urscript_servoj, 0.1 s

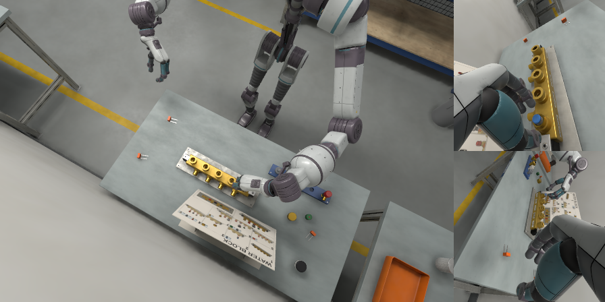R joints -2 64 13 123 86 -62 -68, 524 -399 204, 49 -9 -86, 18 98 0, 48, tips 22 24 153, 30 92 155, 6 92 154. L joints 45 35 -21 88 70 -84 -46, 717 257 125, 4 0 -100, -40 92 -2, 43, tips 21 -27 153, 34 -90 154, 9 -90 155. Torso joints 561. Camera 925 260 1219, -26 -15 -95, -56 83 2
servoj([-0.0363, 1.1180, 0.2316, 2.1471, 1.5044, -1.0750, -1.1820]) # right
rq_move(153) # right
set_thumb([0.022, 0.024, 0.153]) # right
set_index([0.030, 0.092, 0.155]) # right
set_middle([0.006, 0.092, 0.154]) # right
servoj([0.7783, 0.6077, -0.3652, 1.5417, 1.2274, -1.4621, -0.8054]) # left
rq_move(163) # left
set_thumb([0.021, -0.027, 0.153]) # left
set_index([0.034, -0.090, 0.154]) # left
set_middle([0.009, -0.090, 0.155]) # left
set_torso([0.561])

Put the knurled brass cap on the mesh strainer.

servoj([-0.0368, 1.1184, 0.2325, 2.1494, 1.5031, -1.0752, -1.1797]) # right
servoj([0.7244, 0.6641, -0.3247, 1.6009, 1.1964, -1.4057, -0.8055]) # left
rq_move(149) # left
set_thumb([0.022, -0.023, 0.153]) # left
set_index([0.034, -0.092, 0.154]) # left
set_middle([0.009, -0.093, 0.155]) # left
